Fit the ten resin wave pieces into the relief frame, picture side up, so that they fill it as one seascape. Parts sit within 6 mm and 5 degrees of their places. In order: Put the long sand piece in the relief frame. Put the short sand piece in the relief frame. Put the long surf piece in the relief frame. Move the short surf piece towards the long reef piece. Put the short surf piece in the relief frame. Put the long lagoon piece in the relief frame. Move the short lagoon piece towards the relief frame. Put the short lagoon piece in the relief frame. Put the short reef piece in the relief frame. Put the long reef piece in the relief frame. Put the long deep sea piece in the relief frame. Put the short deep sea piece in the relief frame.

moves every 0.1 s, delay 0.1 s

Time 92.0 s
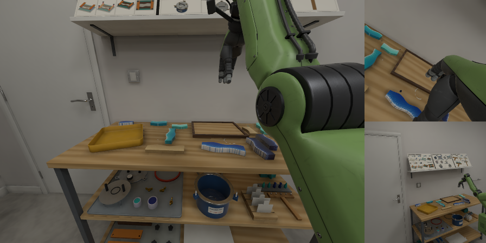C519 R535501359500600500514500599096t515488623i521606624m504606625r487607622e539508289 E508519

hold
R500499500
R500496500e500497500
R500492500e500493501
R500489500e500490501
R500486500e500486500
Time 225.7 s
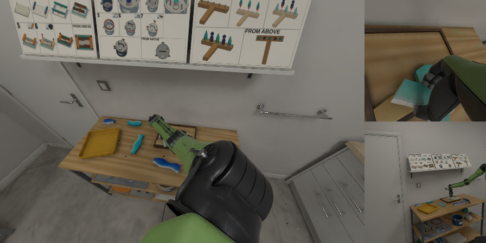C546 R468689389480596482584527548037t516521624i523573625m507572625r490543556e496613326 E443546

R494497510502483502500t502536487
R495496511502482501500
R495496510503482500500
R495495511503483500500
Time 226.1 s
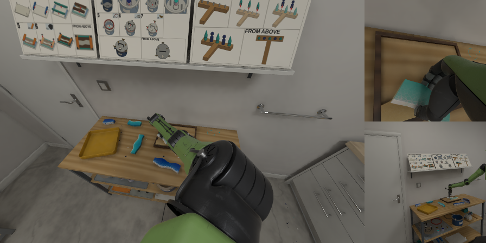C546 R466688393482596480568527568037t515521624i523573625m507572625r490543556e498613326 E443546

R494495510503483500500
R494494510503483500500
R494495509504482499500
R495495509504482499500
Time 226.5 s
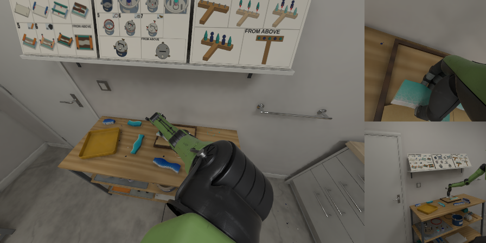C546 R464686397488597480550524583037t515521624i523573625m507572625r490543556e499613327 E443546

R495494508504483498500
R495494507504485498500
R496495506503487498500
R496497505503490499500
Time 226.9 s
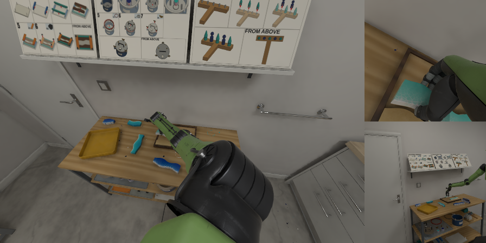C546 R462684401494598483529518594037t515521624i523573625m507572625r490543556e500613327 E443546

R497497505502493499500
R499499502501496500500
hold
R500500499500500500500
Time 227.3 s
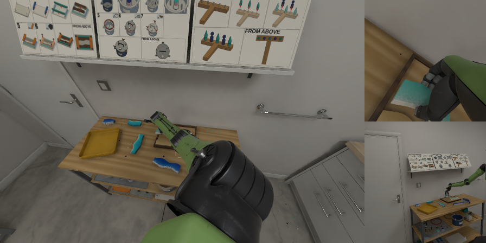C546 R461683403498599485518515597037t515521624i523573625m507572625r490543556e501613327 E443546

hold
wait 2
R499502500
R500508500e499508500
R500517500t504535488e500517500
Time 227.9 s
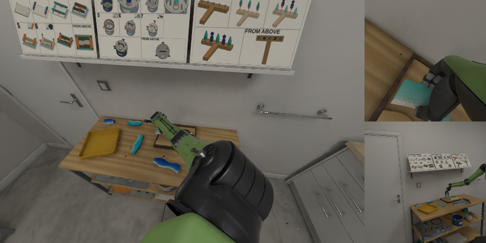C546 R461684403498599485518515597037t515521624i523573625m507572625r490543556e500613327 E443546

R500524500e500523500
R499524501e499523500
R499520500e501524500
R499512500
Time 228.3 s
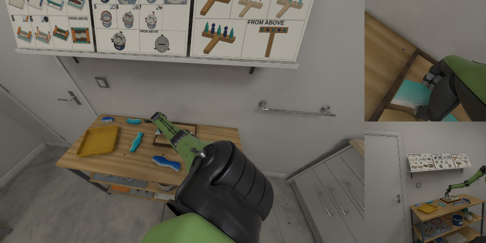C546 R461684403498599485518515597037t515520624i523573625m507572625r490543556e500613327 E443546

hold
hold
hold
hold
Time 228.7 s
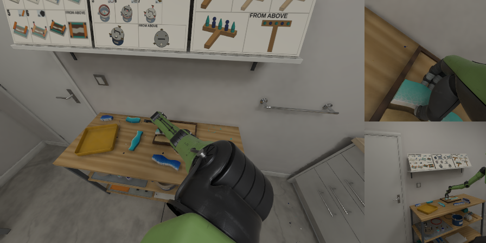C546 R461684403498599485518515597037t515520624i523573625m507572625r490543556e500613327 E443546

hold
R500500499
R500500498501499500500
R500501498502499501500
R500503499502499501500
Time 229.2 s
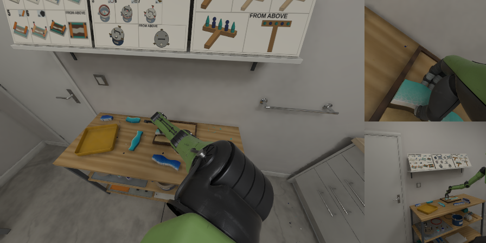C546 R461684402498599486517514597037t515520624i523573625m507572625r490543556e501613327 E443546

R500504500501499501500
R499504500
R499504500
R500503500
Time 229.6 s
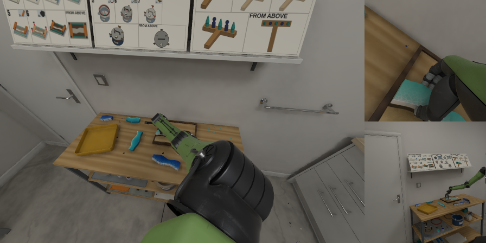C546 R461686402497599487516513598037t515520624i523573625m507572625r490543556e501614326 E443546

R500503500
R500503500499500500500
R500503500
R501502500
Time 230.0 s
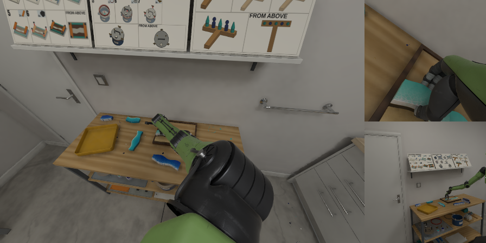C546 R461687402496599486516514598037t515520624i523573625m507572625r490543556e500614326 E443546

hold
R502499499501500500500
hold
R502499500
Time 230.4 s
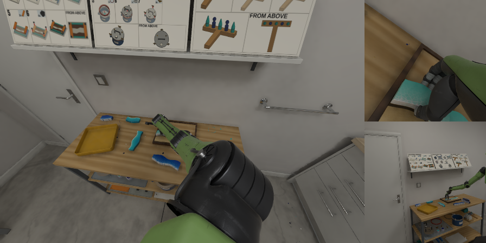C546 R462688402496599487516514598037t515520624i523573625m507572625r490543556e500614326 E443546

R502499500
hold
hold
hold
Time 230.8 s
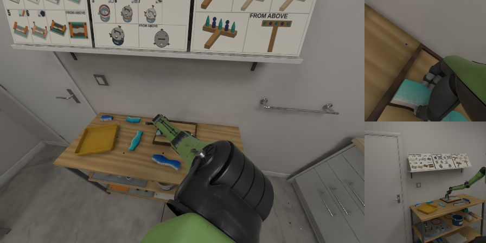C546 R462688402497599487516513598037t515520624i523573625m507571625r490543556e502614326 E443546

R501500500
R501501500
R501502500t502535488i499481495m499482493
R500502499
hold
R500501499
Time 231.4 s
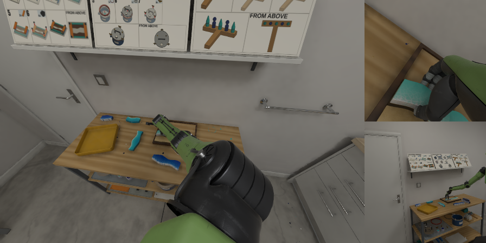C546 R462688402496599487516513598037t516520624i525573625m506571625r490543556e501614326 E443546

R500502499
R501502499
R501502500t501535488
R501502500
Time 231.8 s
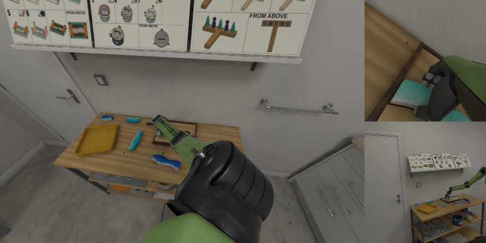C546 R462689402496599487516514598037t516520624i525573625m506571625r490543556e501614326 E443546

R500502500499500500500
hold
R500502500
R501503500
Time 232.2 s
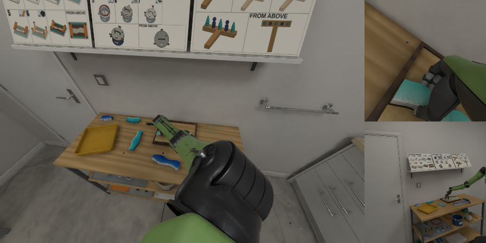C546 R462690402496599486516514598036t515520624i525573625m506571625r490543556e500613327 E443546

R500500500
hold
R501500500
hold
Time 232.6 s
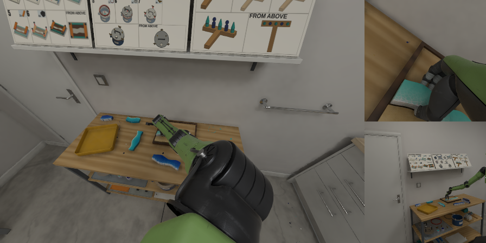C546 R462690402496599486516515598037t515520624i525572625m506571625r490543556e499613327 E443546

hold
hold
Rt502527493i498486497m499487496
Rt500509499i499495500m500495499
Rt500499500i500501500m500501500
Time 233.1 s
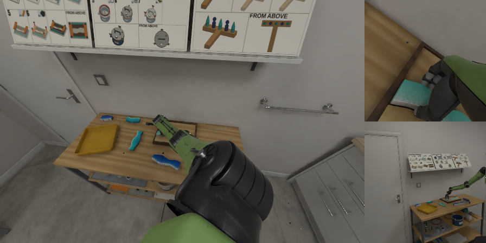C546 R462690402496599486516515598037t515520624i525573625m506572625r490543556e500613327 E443546

R501500499t500498500i500502500m500502500
Rt499497500i500503500m500503500
Rt499496500i500503500m500504500
Ri500503500m500503500r500498504
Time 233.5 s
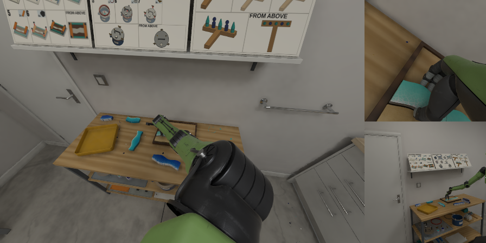C546 R462690402496599486516515598043t515517624i525576626m506575626r490543556e500613327 E443546

Ri499501500r500497506
Rt500501500i499499500r500497507
Rr500499505
Rr500500504
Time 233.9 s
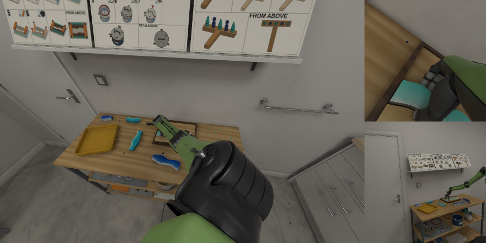C546 R462690402496599486516514598047t515515624i524577626m506577626r490540563e500613326 E443546

Rt500501500
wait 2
R500500499
R500499498
R500499497
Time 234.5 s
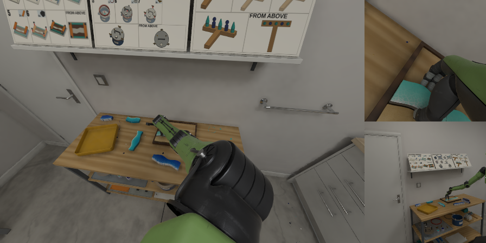C546 R462690402496599486516514598046t515516624i524577626m506577626r490540566e500613326 E443546

R500500497
R500501496500500500500
R499500496
R499499497
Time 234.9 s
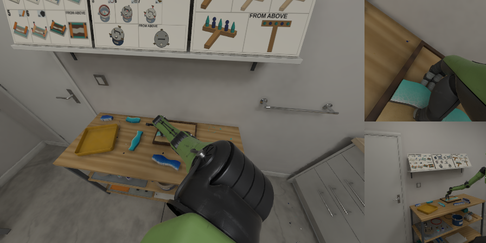C546 R462690401496599486516514598046t515516624i524577626m506577626r490540566e501615325 E443546

R499499498
Ri500499499
R499500498
R499500497
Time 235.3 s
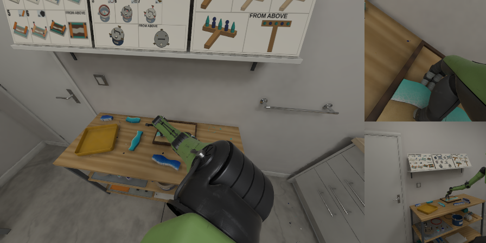C546 R462689400496599486516514598046t515516624i524578625m506577626r490540566e502615325 E443546

R499499497
R499499499i499497500
R499499501
R499498502i499496500m500498500
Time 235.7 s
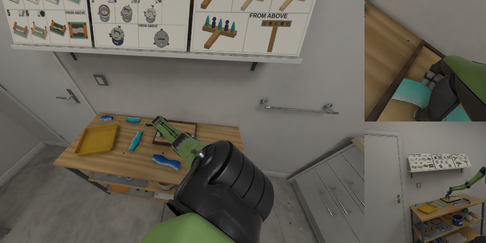C546 R462689400496599486516514598047t515516624i524579625m506578626r490540566e502616324 E443546

R500496502i500496500
R501494502501500500500i500496500m500499500
R501494501
Rm500501500
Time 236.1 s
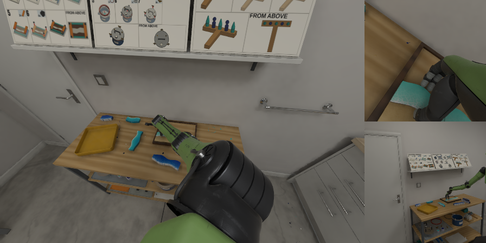C546 R462688401497599487516513598044t515516624i523575625m506576626r490540566e502615325 E443546

R500498500i500502500
hold
hold
R500498500
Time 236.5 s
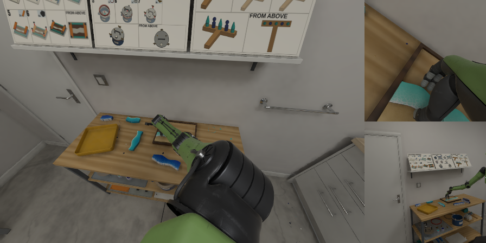C546 R462687401497599487516513598045t515516624i523576625m506577626r490540566e503616325 E443546

R500492500e500493500
R500484500e500484500
R500477500e501478500
R500475499e502478499
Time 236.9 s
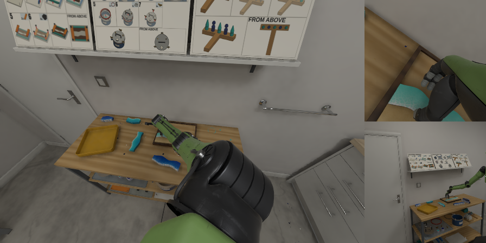C546 R462687401497599487516513598046t515516624i523576625m506577626r490540566e503617325 E443546

R500477499e501478500
R501484500e499481500
R500493500
hold
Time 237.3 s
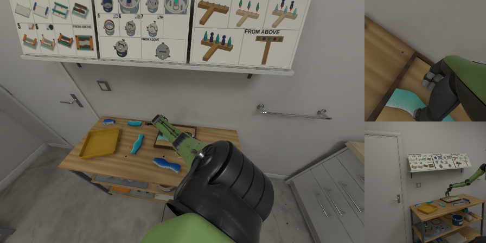C546 R462687401497599487516513598046t515516624i523576625m506577626r490540566e503616325 E443546

hold
R500499500
hold
B500500501
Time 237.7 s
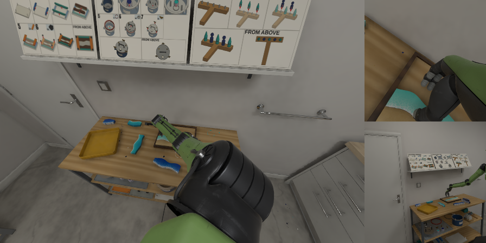C546 R462687401497599487516513598046t515516624i523576625m506577626r490540566e503616325 E443546

B500500509
B500500524
R498500500500499500500 B500500542
B500500556
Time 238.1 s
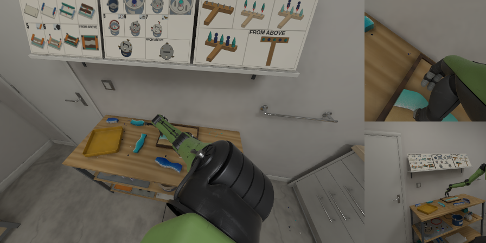C546 R461687401496599487516513598046t515516624i523576625m506577626r490540566e504616325 E443546

R497499499 B500500567
B500500573
B499500575
B499500572
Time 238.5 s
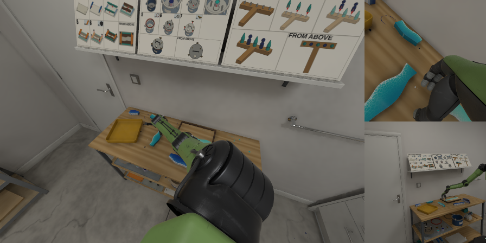C546 R461687401497599487515513598046t515516624i523576625m506577626r490540566e505615325 E443546

R501500499 B499500567
B499500557
B499500543
R501500500 B499500527
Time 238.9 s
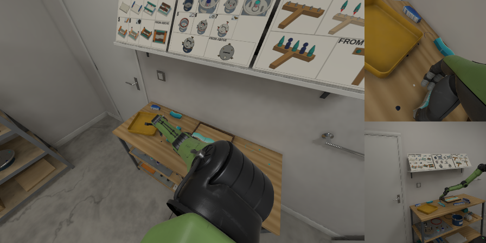C546 R461687401497599487516513598046t515516624i523576625m506577626r490540566e504616325 E443546

B501500510
R503500501 B507500501
B517500498
B528500496
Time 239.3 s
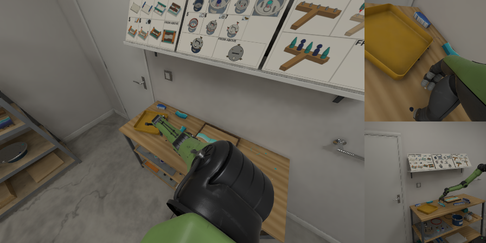C546 R461687401497599487516513598046t515516624i523576625m506577626r490540566e503616325 E443546

B539500493
B549499492
B558499492
B564499493
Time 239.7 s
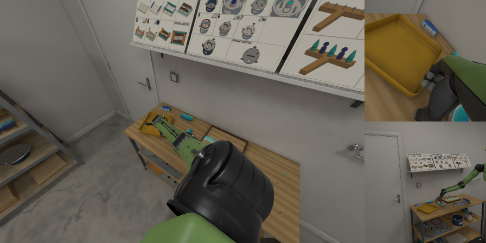C546 R462687401497599487516513598046t515516624i523576625m506577626r490540566e505616323 E443546

B568499495
B571499496
B572499497
B570498497
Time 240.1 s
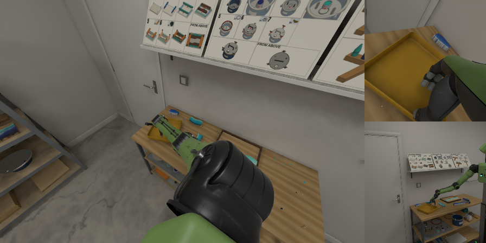C546 R462687401497599487516513598046t515516624i523576625m506577626r490540566e506616323 E443546

B566498498
B561499500
B555499502
B546499501
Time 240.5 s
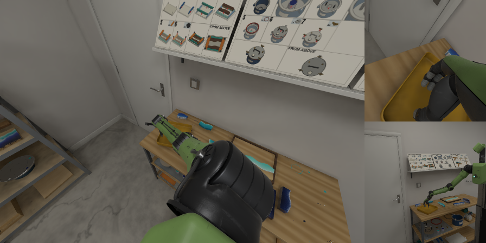C546 R462687401497599487516513598046t515516624i523576625m506577626r490540566e505616323 E443546

B537499501
B526499502
B514499502
B504499498
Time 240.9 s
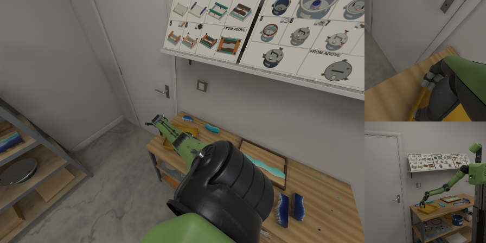C546 R462687401497599487516513598046t515516624i523576625m506577626r490540566e504616324 E443546

B500499486
B499499469
R501500500500501500500 B500499452
R501501502 B500499439
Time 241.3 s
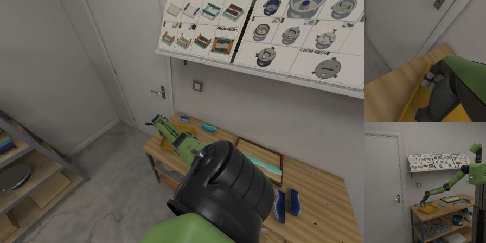C546 R462687401497599487516513598046t515516624i523576625m506577626r490540566e501616325 E443546

B500499431
B500499426
R501499499 B500499424
B500499427
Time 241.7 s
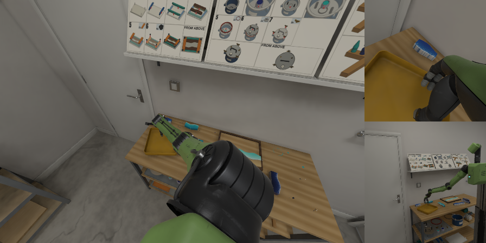C546 R462687401497599487516513598046t515516624i523576625m506577626r490540566e500615325 E443546

B500499434
B500499446
B500499460
R498499499 B499499476
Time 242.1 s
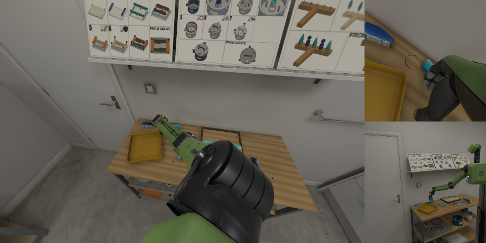C546 R462687401497599487516513598046t515516624i523576625m506577626r490540566e501615325 E443546

hold
R498499498
hold
hold
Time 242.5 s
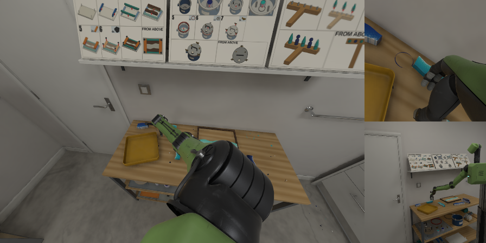C546 R462687401497599487516513598046t515516624i523576625m506577626r490540566e503615325 E443546

hold
hold
B500500500
hold
hold
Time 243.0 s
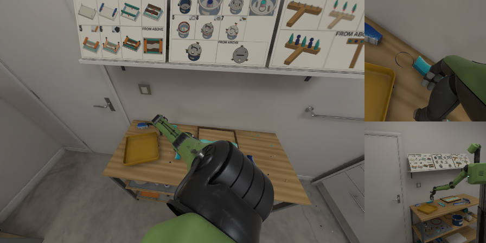C546 R462687401497599487516513598046t515516624i523576625m506577626r490540566e503616325 E443546

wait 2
R502500499499503500500t500495500i500506500m500506500
R505501498498507501500t500487500i500514500m500513500
R509502495497512501500
R512503493497516501500
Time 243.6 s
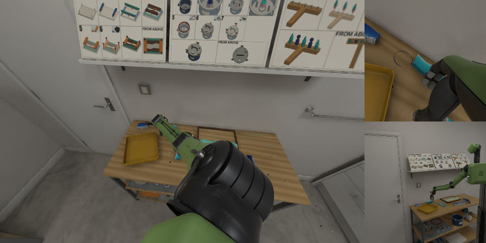C546 R463687400496599486521515597058t515511625i523583626m506584626r490540566e503615325 E443546

R513504492497517501500
R513504492497518500500
R513504492496518500500
R513503493497518500500
